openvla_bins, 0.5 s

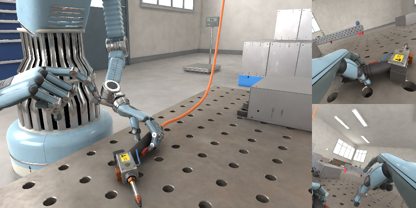R -189 -5 514, 57 56 60, 78 -59 -20, 53, tips 16 36 127, 16 142 128, 7 68 82, -10 63 72, -21 61 63. L -44 138 743, -7 99 -11, -91 -1 42, 24, tips 17 -72 127, 25 -116 127, 6 -110 128, -11 -107 122, -29 -115 106. Camera 378, -1 -95 -30

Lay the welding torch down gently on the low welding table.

128 128 128 128 128 128 126 128 128 128 128 128 128 128 128 128 128 128 128 128 128 128 128 129 129 130 129 127 68 128 140 130 129 110 133 128 122 129 128 125 128 127 124 129
